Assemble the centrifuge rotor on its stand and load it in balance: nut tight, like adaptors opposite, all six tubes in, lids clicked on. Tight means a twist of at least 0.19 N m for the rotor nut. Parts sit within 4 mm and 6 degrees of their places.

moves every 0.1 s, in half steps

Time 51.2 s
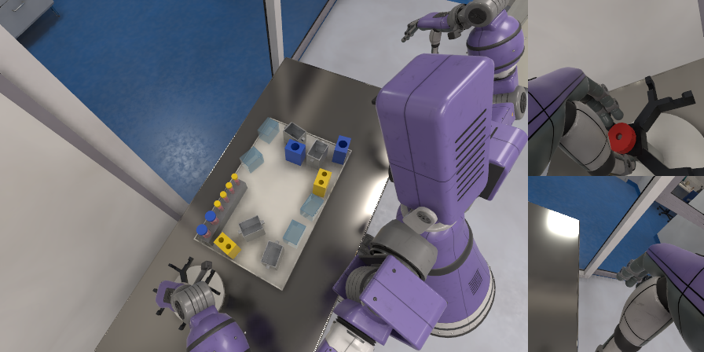C565 R603687437500600501444500583096t515488623i521606624m504606625r488607622e653695385 L419722262501600500600499496044t515483624i523423625m506423625r490460566e490672198

L498502501500384500500
L500500500498382501500e426466574
L501500502498380499500
L498498501498380499500e431462598
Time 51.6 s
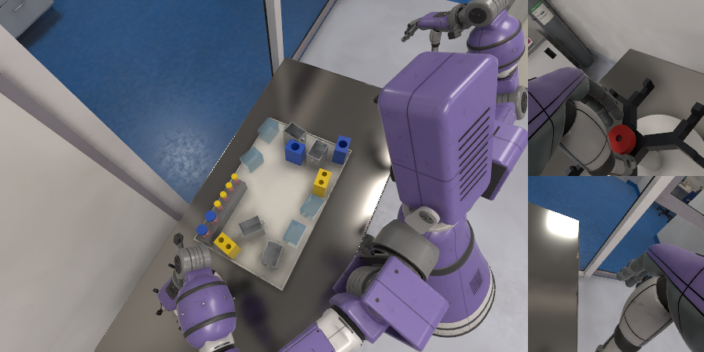C565 R603687437500600501444500583096t515488623i521606624m504606625r488607622e653695385 L419722262500600502568499573044t515483624i523423625m506423625r490460566e476665212

L502504499497380497500
L499496498498378499500
L502500499498380499500
L502502501499382496500e471494579
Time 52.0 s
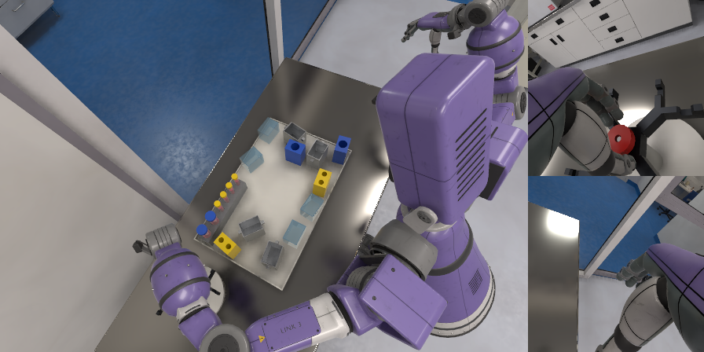C565 R603687437500600501444500583096t515488623i521606624m504606625r488607622e653695385 L419722261499600501496499600044t515483624i523423625m506423625r490460566e466663231

L501500502499400498500e478490567
L501496502498446501500
L502500499500484500500
hold
